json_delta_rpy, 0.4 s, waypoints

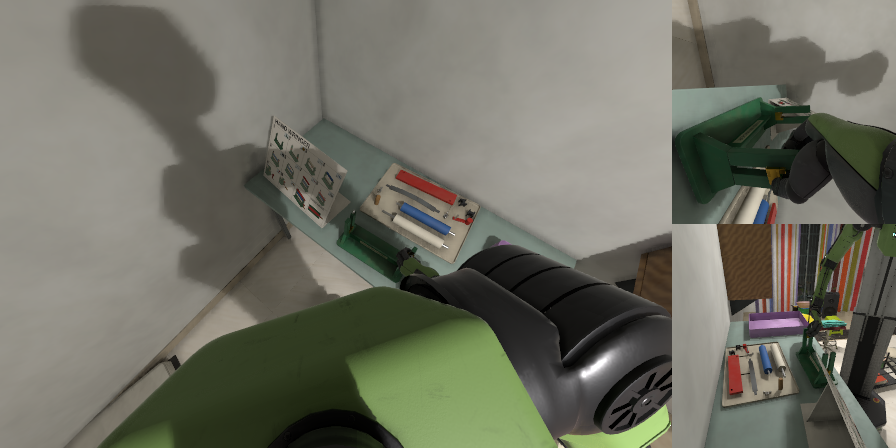R 261 -337 145, 64 -40 -65, 61 79 11, 22, tips 15 29 124, 21 67 125, 4 67 125, -13 62 121. Base. Camera 109 -18 909, 42 -13 -90, -29 -96 0

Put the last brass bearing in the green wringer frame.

{"arm": {"position": {"x": 0.1, "y": 0.7, "z": -43.6}, "rotation": {"roll": -1.5, "pitch": -1.7, "yaw": -3.9}, "grip": 0.08, "thumb": {"thumb_x": -0.4, "thumb_y": 6.8, "thumb_z": -1.7}, "index": {"index_x": -0.1, "index_y": -4.5, "index_z": -1.0}, "middle": {"middle_x": 0.2, "middle_y": -3.4, "middle_z": -1.2}}}
